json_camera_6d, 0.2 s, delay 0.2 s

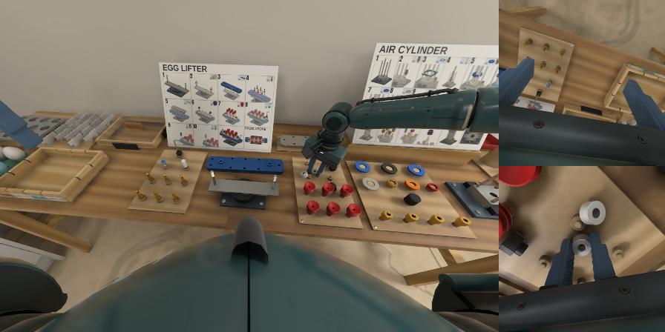R 224 17 572, 1 66 75, -74 -51 45, 21. L -377 -39 237, 0 66 75, -100 0 0, 110. Base. Head 0 49. Camera 456, 0 -66 -75
{"right": {"position": [0.224, 0.017, 0.572], "rotation": [-0.677, 0.556, -0.482, -0.736, -0.505, 0.451], "gripper": 0.021}, "left": {"position": [-0.377, -0.039, 0.237], "rotation": [0.003, 0.752, -0.660, -1.000, 0.002, -0.002], "gripper": 0.110}, "base": [0.000, 0.000, 0.000], "head": [-0.002, 0.850]}

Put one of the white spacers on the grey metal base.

{"right": {"position": [0.223, -0.028, 0.520], "rotation": [-0.677, 0.556, -0.482, -0.736, -0.506, 0.450], "gripper": 0.012}, "left": {"position": [-0.377, -0.039, 0.237], "rotation": [0.003, 0.752, -0.659, -1.000, 0.002, -0.002], "gripper": 0.110}, "base": [0.000, 0.000, 0.000], "head": [-0.002, 0.850]}
